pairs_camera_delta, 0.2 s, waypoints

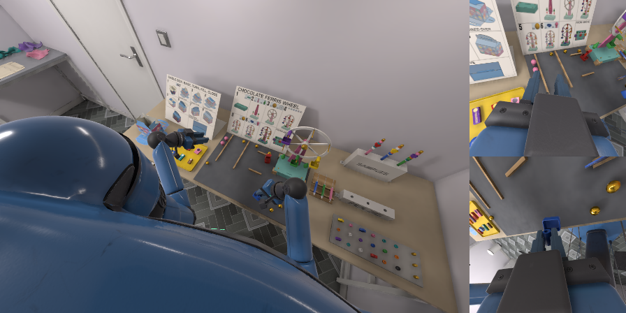R 121 172 719, -36 29 89, 68 74 3, 16. L -156 -95 785, 67 -14 72, 61 66 -44, 33. Base. Camera 823, 0 -55 -84

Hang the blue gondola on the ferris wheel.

R: position x=-7 y=-17 z=+2 rotation rx=-1.0 ry=+3.9 rz=+8.2 grip=-6 | base forward=+0 left=+0 turn_left=+0.0
